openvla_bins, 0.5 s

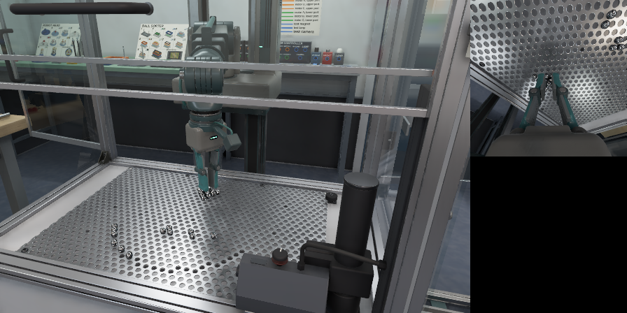R -58 55 719, 0 92 39, -79 24 -56, 11. Camera 382, 0 -92 -39

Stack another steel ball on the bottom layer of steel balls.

130 130 134 128 128 128 24
